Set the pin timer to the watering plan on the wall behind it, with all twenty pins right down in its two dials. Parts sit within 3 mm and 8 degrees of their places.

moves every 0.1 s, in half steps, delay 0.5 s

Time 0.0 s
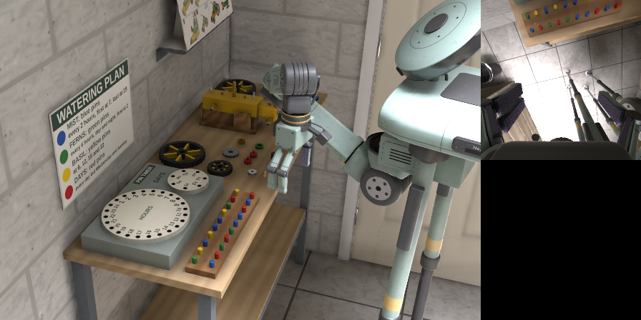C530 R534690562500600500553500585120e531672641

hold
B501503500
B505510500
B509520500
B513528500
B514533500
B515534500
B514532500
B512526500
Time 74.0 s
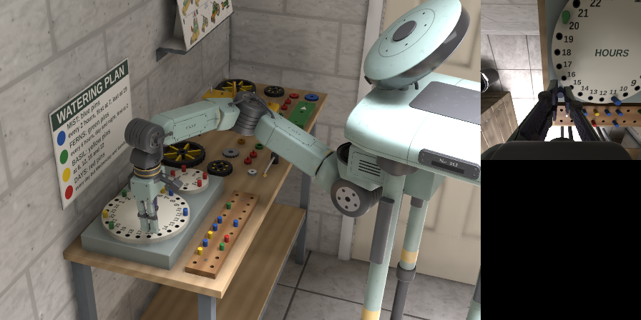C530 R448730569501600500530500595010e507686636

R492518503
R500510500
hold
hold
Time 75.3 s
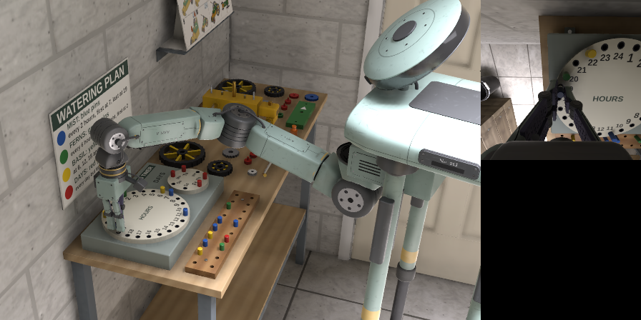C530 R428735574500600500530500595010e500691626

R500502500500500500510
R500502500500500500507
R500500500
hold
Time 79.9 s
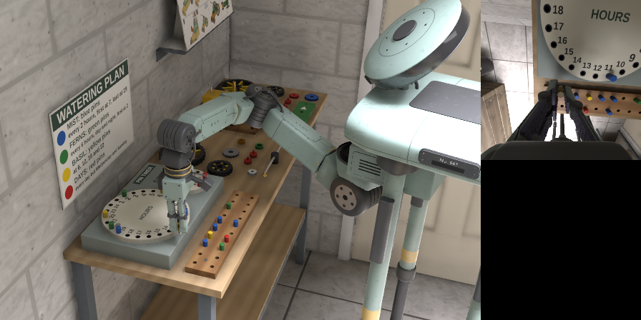C530 R466730570500600499522500598010e514685645

R442520503
R470522501
R493518499
R500510500
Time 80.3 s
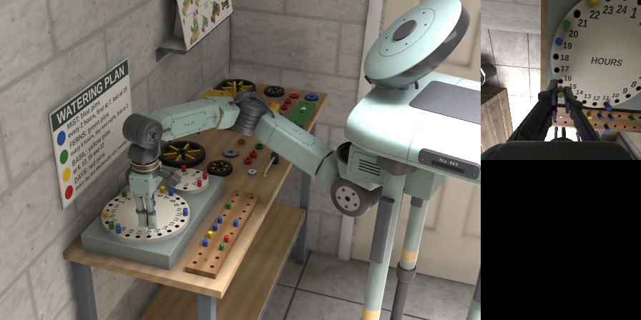C530 R446729571501600499522500598010e507687635

hold
hold
hold
R501504498
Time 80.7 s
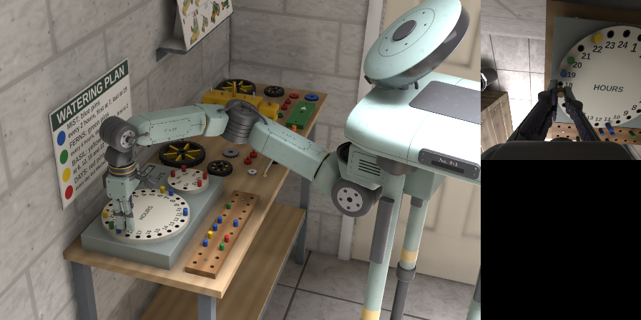C530 R434732572500600500522500598010e502689629

R503508500
R502512501
R500516500
R500518500
R500518500
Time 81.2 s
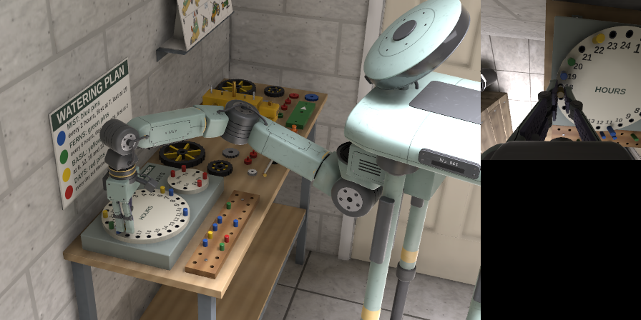C530 R434733572500600500522500598010e502690629

R500510500
hold
hold
R500502500500500500510
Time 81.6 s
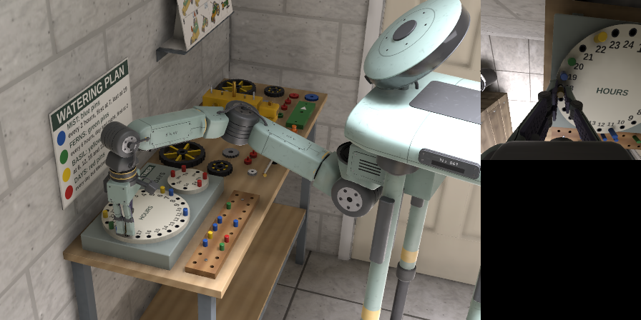C530 R435735572499600500522500598010e502691630

R500502500500500500506
R500500500
hold
R500490500500500500505
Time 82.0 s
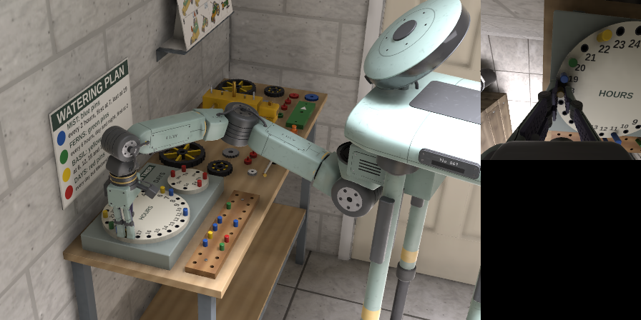C530 R435738572499600500522500598010e502692630

R500474500
R507454501500494500500
R519440503500484500500
R543450505500478500500
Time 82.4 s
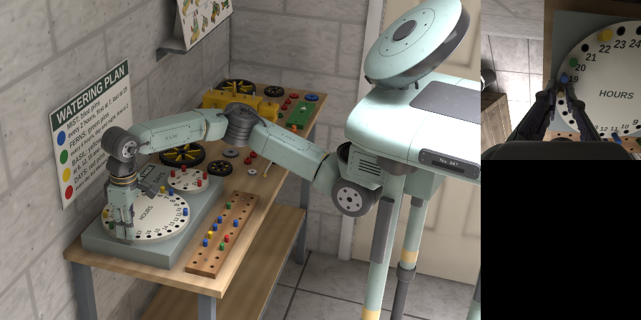C530 R435738571500600500522500598017e502692630

R576476510501476498500
R599502514501476498500
R603512515500478500500
R606516515498476499500
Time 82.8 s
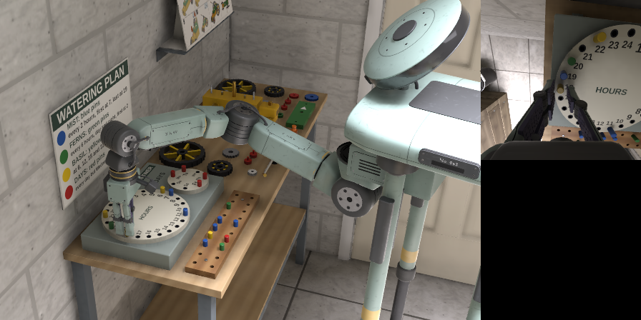C530 R435733572500600500521500598022e502690630

R604518514500476497500
R602528514500476497500
R595542513500476497500
R577558511500476497500
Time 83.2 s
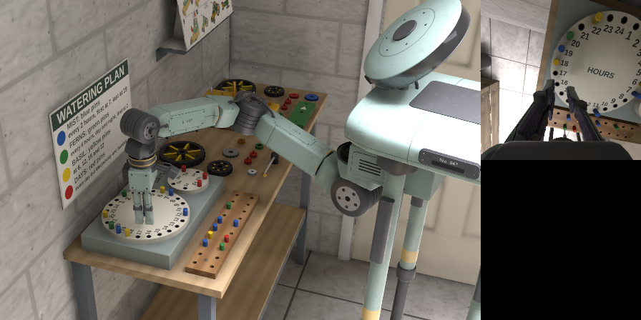C530 R449727573499600500504500600022e509686638

R553572506500476497500e518536529
R527570502500482497500
R510554501
R502536501
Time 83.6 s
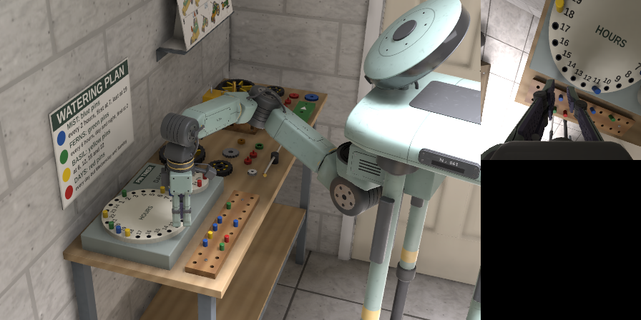C530 R471730576499600500487500599022e518689651

R500520500
R500510500
hold
hold
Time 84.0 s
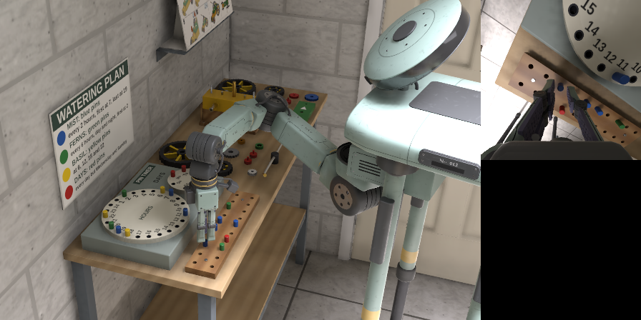C530 R483744578499600500471500596022e522696658

hold
R500500500500498500478
hold
R500500500500500500500
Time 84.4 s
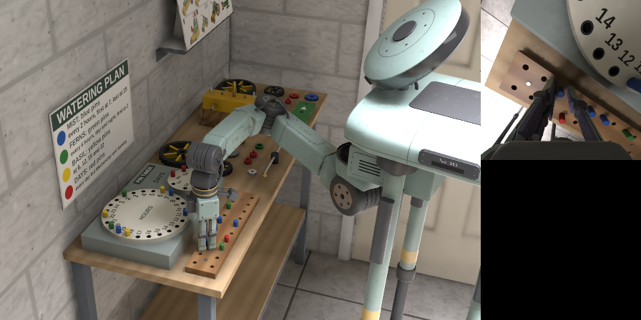C530 R483749578500600500470500595022e522698658

hold
hold
hold
R500490500
R500476500
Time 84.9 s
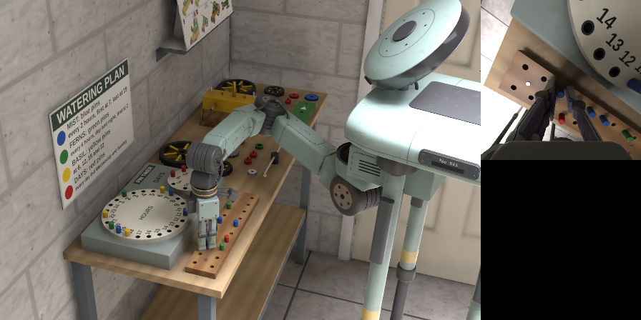C530 R483749578500600500469500595014e522699659

R496456499
R487438497
R467428492
R438434489
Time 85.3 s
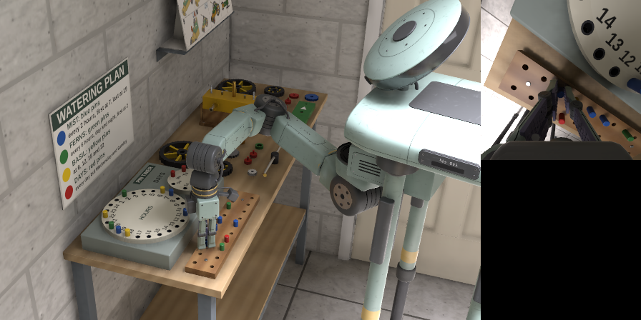C530 R483749578500600500470500595010e522699659

R412450485
R399472482
R394486479
R392496481
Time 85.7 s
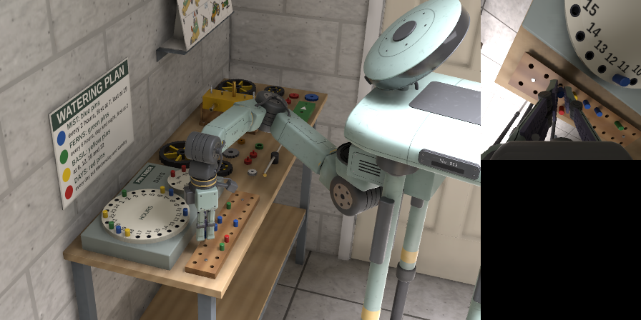C530 R482740578500600500470500595010e522694657

R399504482
R412514485
R441520489
R470522495
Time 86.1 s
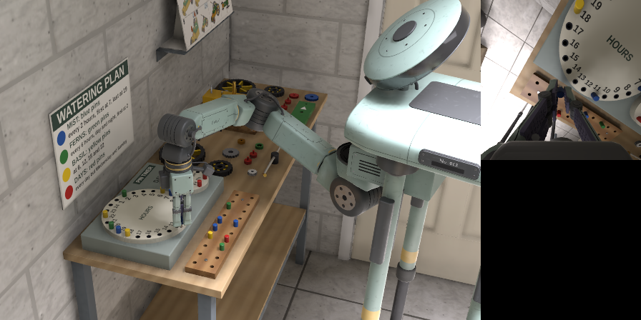C530 R465729575501600500470501595010e514690647

R493518499
R502512501
hold
hold
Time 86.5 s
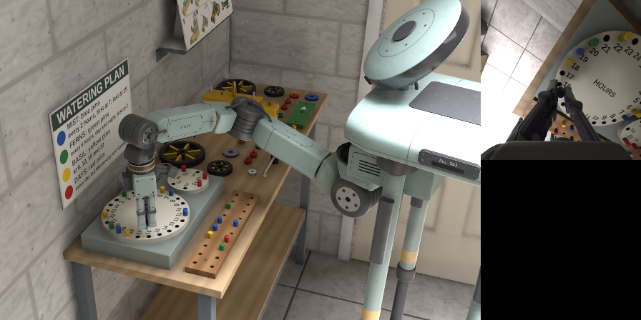C530 R445730571501600500470500595010e505690634

hold
R500504500
R500508500
R500512500
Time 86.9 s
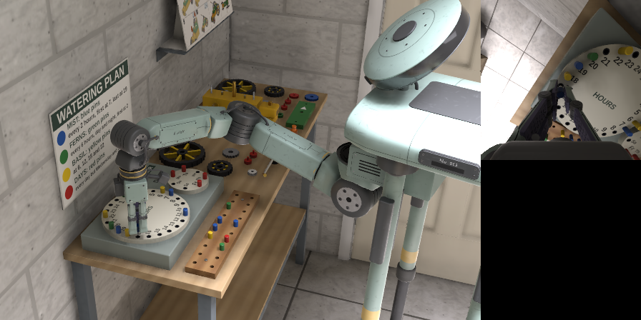C530 R441733570500600500470500595010e503692633

R500516500
R500518500
R500516500
R502510501
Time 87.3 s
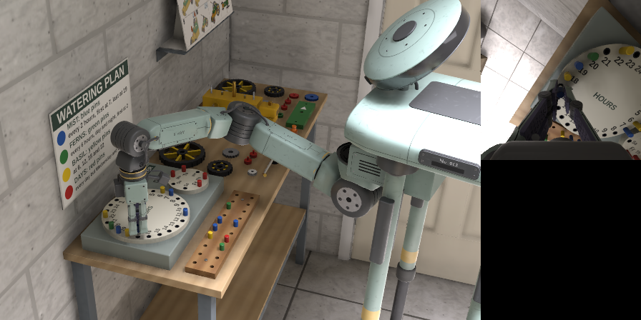C530 R441734570500600500470500595010e503692633

hold
hold
R500502500500500500510
R500502500500500500506
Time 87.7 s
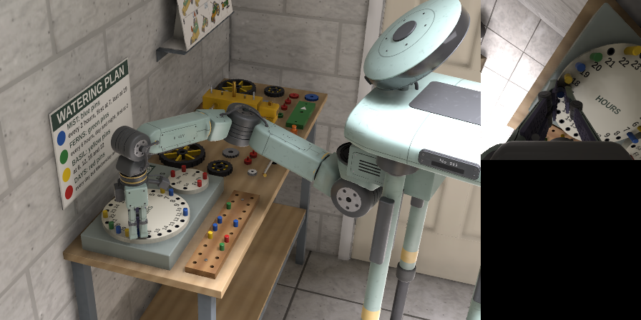C530 R441737570500600500470500595010e503694633

hold
R500500500
R501498498500500500505
R501482498
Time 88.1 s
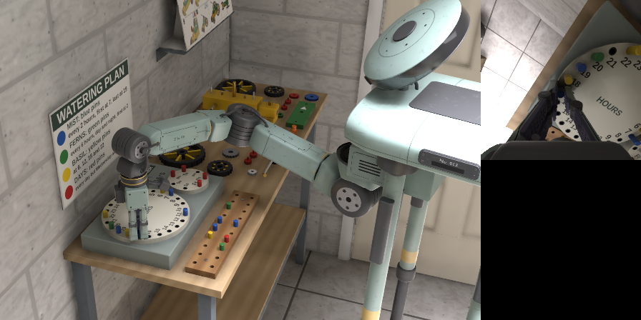C530 R441738570500600500470500595010e503694634

R504466501
R523458510500494500500
R545460518500488500500
R567474526500484500500
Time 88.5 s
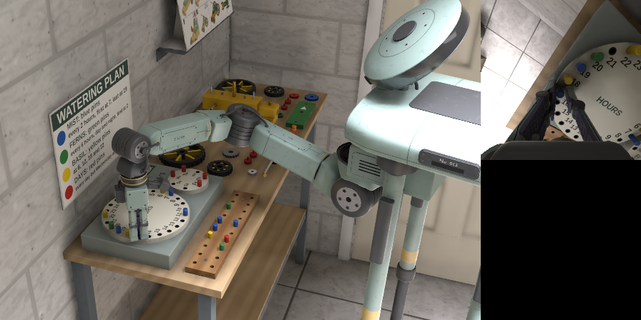C530 R441738571500600500470500595017e503694634

R582492531500484500500
R587504531500484497500
R587508531500484497500
R587510531501484498500
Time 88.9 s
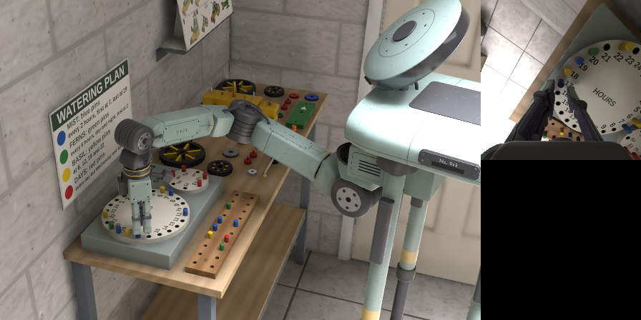C530 R445731572500600500467500594021e504692634

R584514531500484500500
R580526530500484497500
R576542529500484497500
R555560519500484497500
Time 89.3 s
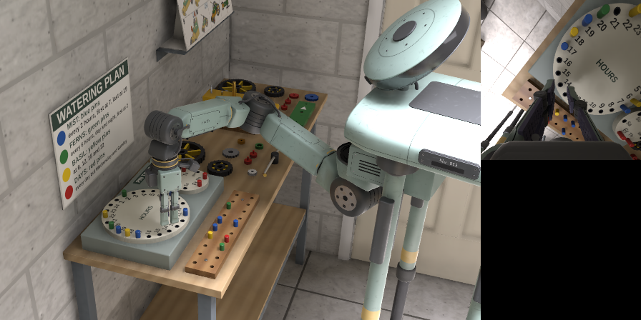C530 R462729578499600500456500590021e513691646

R535570512500484497500
R515560505
R506548502
R500528500
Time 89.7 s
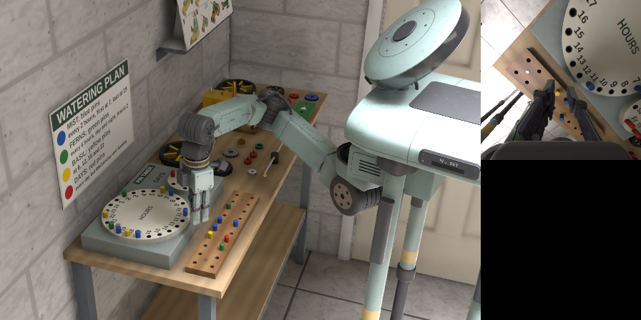C530 R479733584499600500446499584021e523694658

R500514500
hold
hold
hold
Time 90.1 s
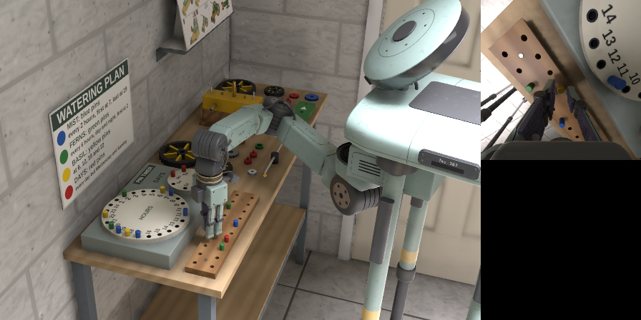C530 R485746586500600500439500579021e528702664

R500500500500500500479
hold
hold
hold
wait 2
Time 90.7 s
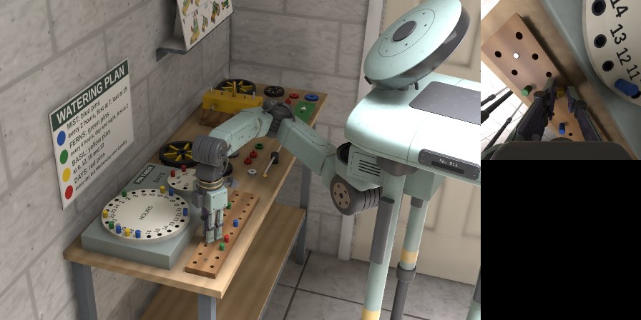C530 R485749586500600500439500579021e528704664

hold
hold
R500492500
R500478500
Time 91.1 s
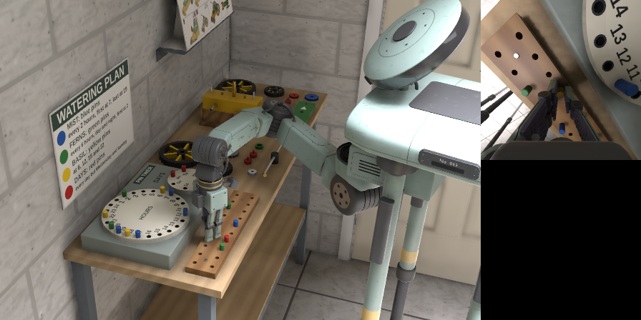C530 R485749586500600500439500579011e528704664

R494456500
R489436501
R470428504e499438483
R441434507e495428475
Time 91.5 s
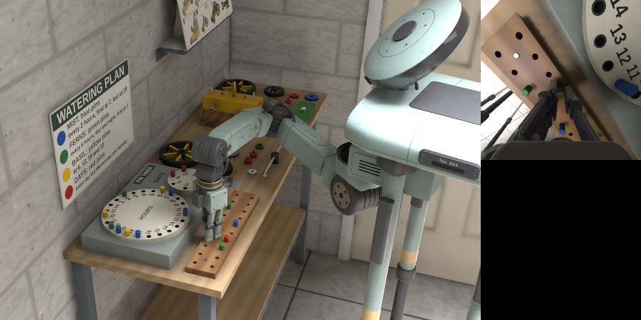C530 R486749586500600500439500579010e528704664

R424454508e484450470
R424480508e474484472
R444502507
R473514503
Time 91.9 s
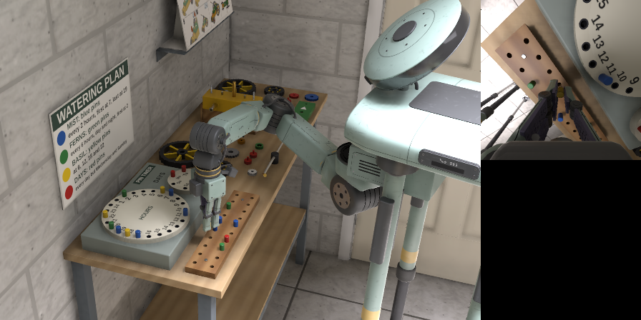C530 R484739587500600500439500579010e528700663

R493518502
hold
R502504501
hold
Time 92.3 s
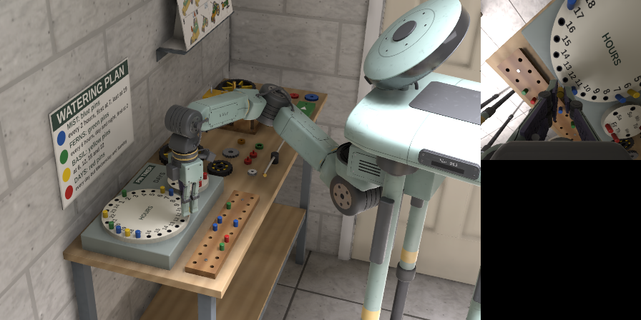C530 R469730588501600500439501579010e524690657

R500502500
hold
hold
R500502500
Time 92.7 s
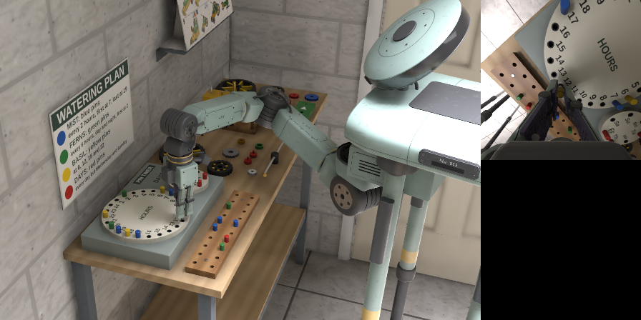C530 R467733589500600500439500579010e523691657

R502506501
R502512501
R500516500
R500518500
R500520500
R500510500
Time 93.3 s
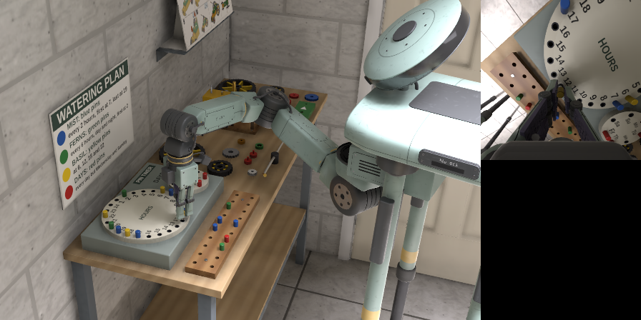C530 R467733589500600500439500579010e523692657

hold
hold
R500502500500500500510
R500502500500500500507
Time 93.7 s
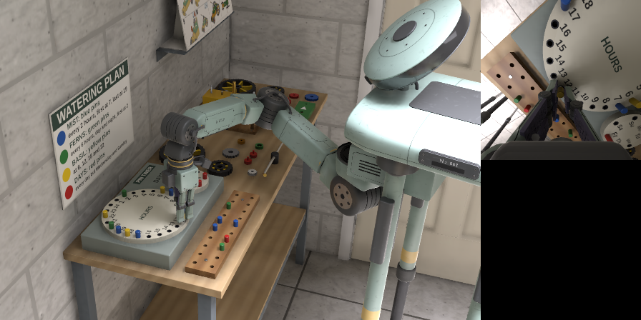C530 R467736589500600500439500579010e523693658

hold
hold
R500490500
R500474500
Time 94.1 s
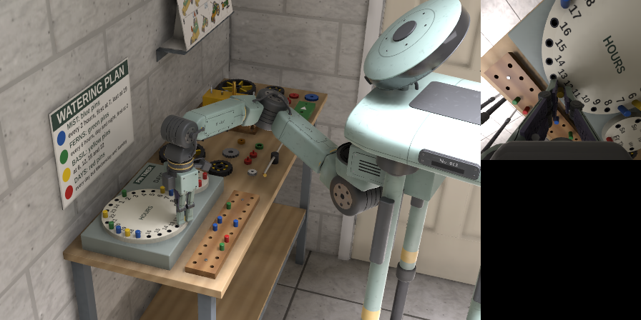C530 R467738589500600500439500579010e523694658

R506454502500502500500
R515438505500506500500
R538446511500510500505
R571476522500512500500
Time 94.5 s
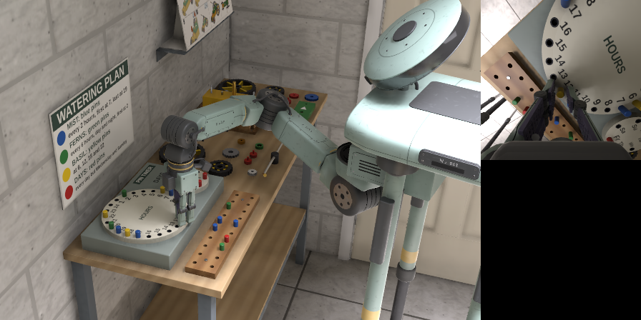C530 R467738589500600500439500580020e523694658

R586520526500512500500
R577558524500512500500
R554580517500512497500
R530584508500512497500
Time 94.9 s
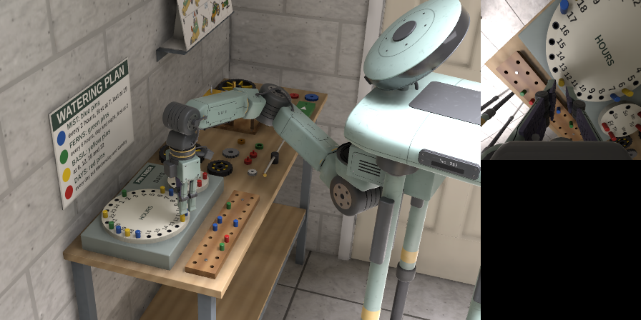C530 R469727589500600500442500581017e524690657

R513574503498510499500
R504556501500504500500
R502536501
R500518500
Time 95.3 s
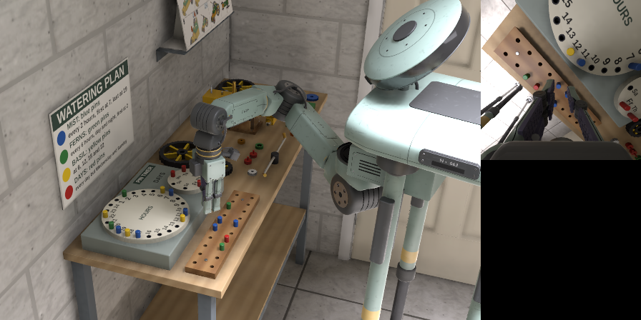C530 R485733594499600500449499586022e535691665

R498506499
Re500492497
R500500500
hold
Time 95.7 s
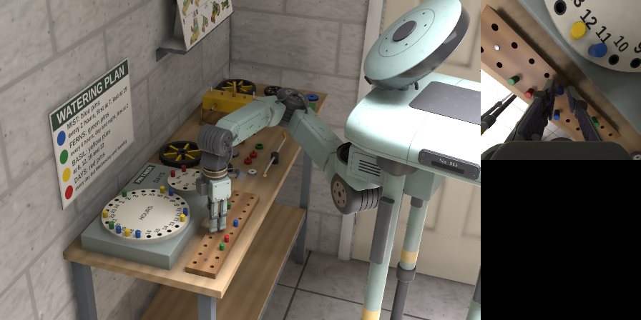C530 R488748595500600500454500589022e538698669

hold
hold
R500500500500500500478
hold
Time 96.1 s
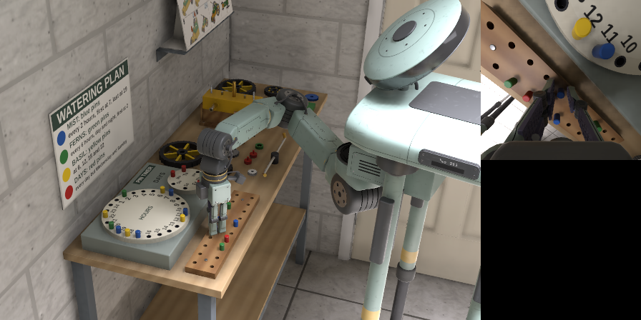C530 R488749595500600500454500589022e538699669

hold
hold
hold
hold
R500498500
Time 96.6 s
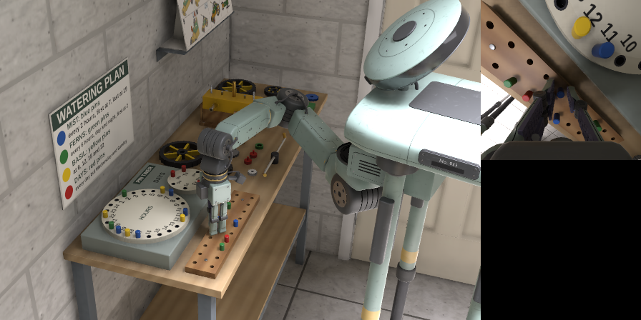C530 R488749595500600500454500589021e538698669

R500484500
R498468499
R493446496
R484430491
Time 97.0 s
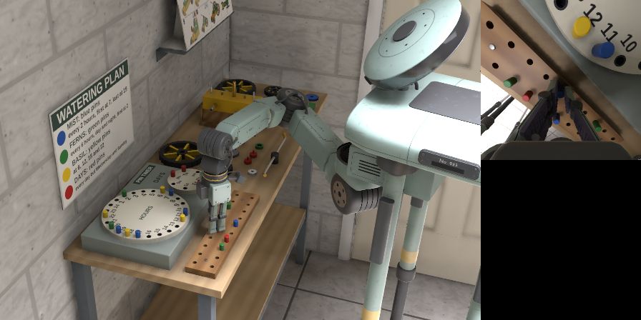C530 R488749595500600500454500589010e538698669

R462422480
R441428467
R420446457
R413470454
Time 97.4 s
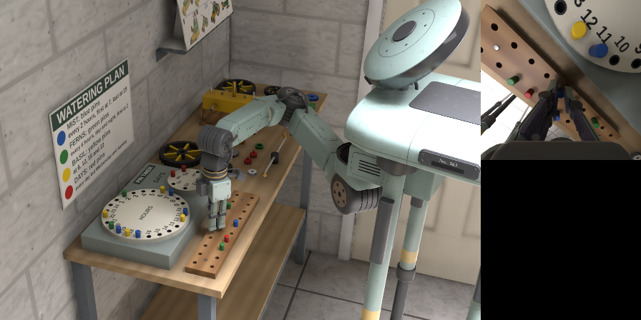C530 R488746595500600500454500589010e538697669

R426504460
R447530473
R474536488
R491528495
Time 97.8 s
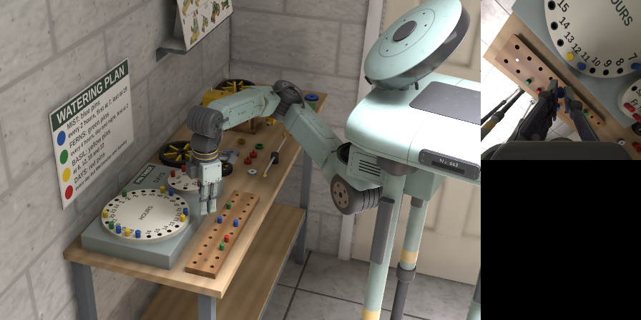C530 R480730591500600500454500589010e532689663

R500516500
hold
hold
hold
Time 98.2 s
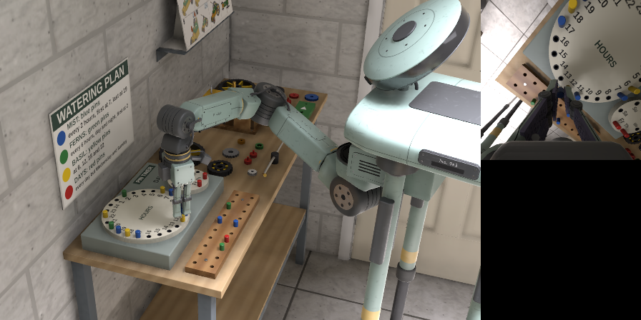C530 R465729583500600500454500589010e520688652

R500504500
R500508500
R500514500
R500516500
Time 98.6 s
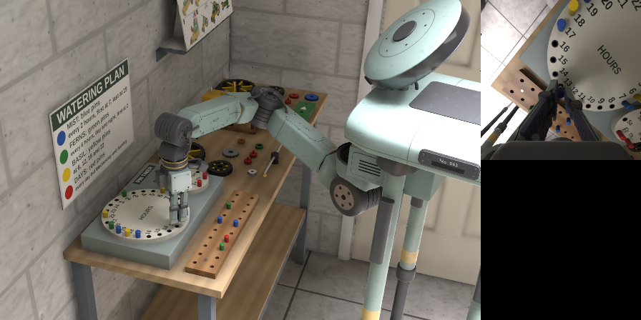C530 R464733582500600500454500589010e519689652

R500518500
R500516500
R500510500
hold
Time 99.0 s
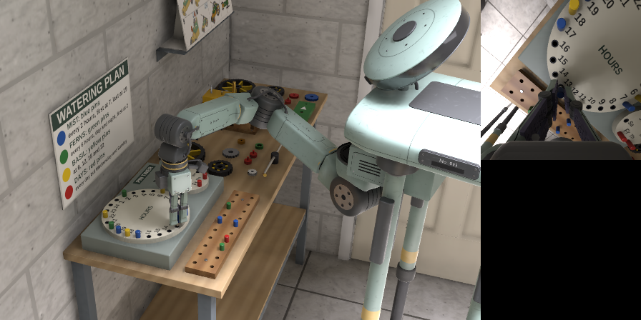C530 R464734582500600500453500589010e519690652

hold
R500502500500500500510
R500502500500500500507
hold
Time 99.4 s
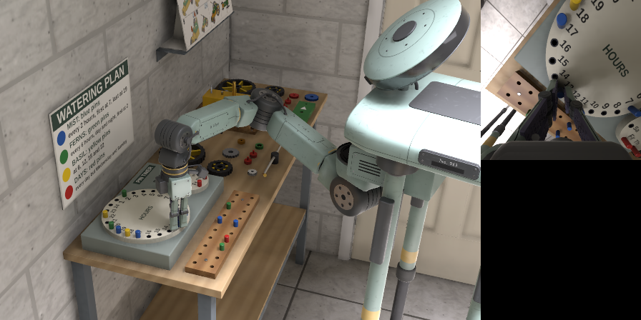C530 R464738582500600500454500589010e519692653

hold
R500490500500500500505
R500474500
R511460496500504500500
R531454492500508500500
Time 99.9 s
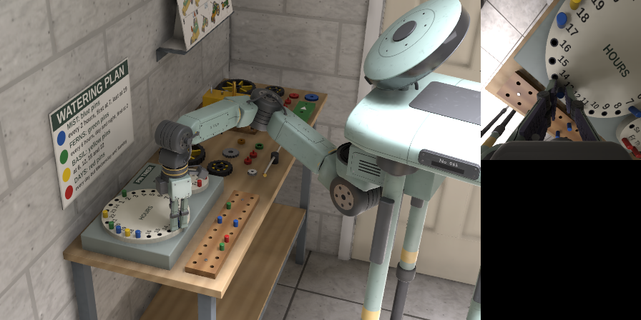C530 R464738582500600500454500589016e519692653

R556470485500510500500e522472508
R579502479500512500500e528480516
R590530475501512498500
R592544476500512497500
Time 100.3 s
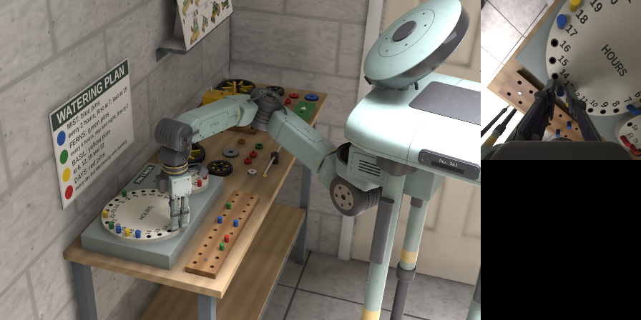C530 R464735582500600500454500589022e519691653

R579552479498512499500
R561560484498512499500
R535560490498508499500
R515552495
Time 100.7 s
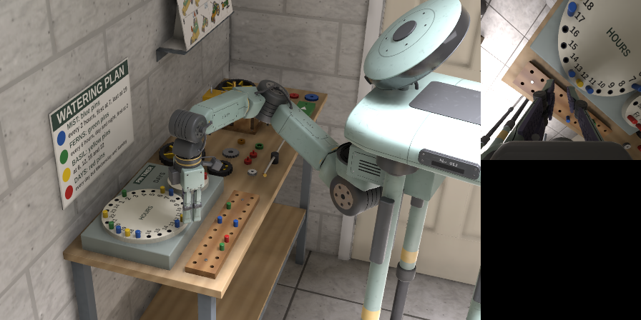C530 R475730579499600500460500592022e523685654

R504536498
R500520500
R500508500
hold
